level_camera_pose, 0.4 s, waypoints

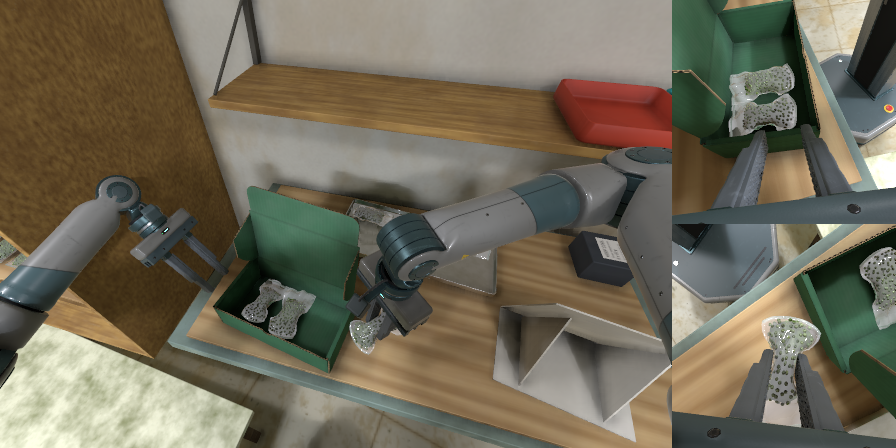R 83 560 262, -6 100 5, -53 -7 85, 27. L -280 585 386, 59 76 -25, -40 1 -92, 40. Base. Head 0 46. Camera 1537, 0 72 69, 100 0 0
R521640315494600505447493585027 L430646346559576475460501408040 B500500500 E500500

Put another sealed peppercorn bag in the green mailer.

R500640308501600509422495562026
